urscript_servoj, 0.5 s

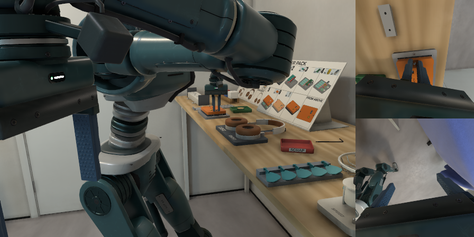R joints 88 18 73 113 85 107 48, 164 -571 1075, 0 0 -100, 0 -100 0, 110. L joints 51 124 -93 105 104 -50 -108, 134 614 897, 0 0 -100, -99 -12 0, 13. Torso joints 421. Base. Camera 340 -756 1200, -28 93 -24, 96 28 -4
servoj([1.5363, 0.3185, 1.2662, 1.9691, 1.4764, 1.8738, 0.8447]) # right
rq_move(0) # right
servoj([0.8891, 2.1566, -1.6250, 1.8318, 1.8151, -0.8798, -1.8774]) # left
rq_move(225) # left
set_torso([0.421])
set_base([0.000, 0.000, 0.0000])

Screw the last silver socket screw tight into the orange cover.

servoj([0.7380, 2.1519, -1.5637, 1.8279, 1.9032, -0.8037, -0.6918]) # left
